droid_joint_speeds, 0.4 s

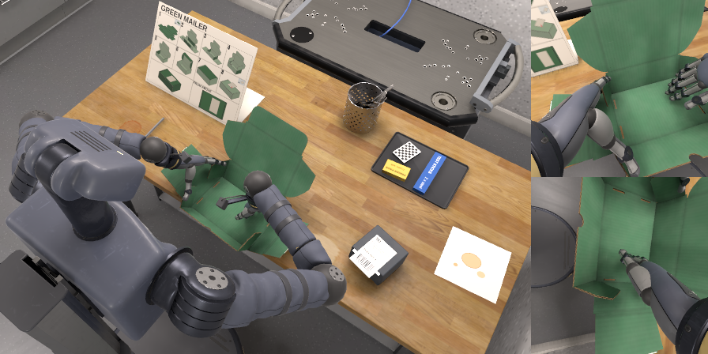R joints 50 30 -74 105 54 -92 12, 401 -106 806, -29 -50 -81, 45 68 -58, 28, tips 56 104 74, 26 141 101, 5 153 103, -18 144 98, -40 123 85. L joints 40 56 -73 120 36 -49 83, 429 124 817, -17 -47 -87, -98 -2 20, 96, tips 15 36 106, 26 -142 99, 4 -150 105, -12 -131 104, -30 -124 84. Torso joints 706. Base. Camera -102 -491 2063, 45 32 -83, 59 -81 0

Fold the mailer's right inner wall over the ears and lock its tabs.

[0.00, 0.00, 0.00, 0.00, 0.00, 0.00, 0.00, 0.74, 0.000, 0.000, 0.000, 0.000, 0.000, 0.000, -0.002, 0.002, -0.001, 0.000, 0.000, 0.000, 0.000, 0.000, 0.000, -0.13, 0.04, 0.01, 0.13, -0.21, -0.03, 0.14, 0.00, 0.000, 0.000, 0.000, 0.000, 0.000, 0.000, 0.005, 0.001, 0.002, 0.000, 0.000, 0.000, 0.000, 0.000, 0.000, 0.000, 0.000, 0.000, 0.000]
